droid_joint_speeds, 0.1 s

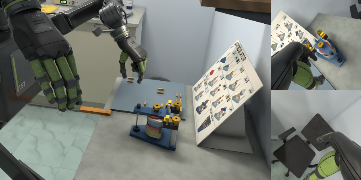R joints 148 61 -96 113 -84 114 -105, 355 -308 379, 0 0 -100, 86 -51 0, 96, tips 15 -12 123, 21 106 124, 4 106 125, -13 107 122, -28 104 102. L joints 119 54 -98 130 80 -73 63, 405 138 192, 0 0 -100, -96 30 0, 27, tips 15 -18 124, 15 -76 125, 6 -44 74, -10 -40 66, -21 -39 59. Torso joints 380. Base. Camera 583 -726 645, -16 85 -49, 97 22 7

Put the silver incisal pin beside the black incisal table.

[0.00, 0.00, 0.00, 0.01, 0.00, 0.00, 0.01, 0.00, 0.000, 0.000, 0.000, 0.000, 0.000, 0.000, 0.000, 0.000, 0.000, 0.000, 0.000, 0.000, 0.000, 0.000, 0.000, 0.00, 0.03, 0.00, 0.01, 0.00, 0.01, -0.03, 0.72, 0.000, 0.000, 0.000, 0.000, 0.000, 0.000, 0.000, 0.000, 0.000, 0.000, 0.000, 0.000, 0.000, 0.000, 0.000, 0.001, 0.000, 0.000, 0.00]
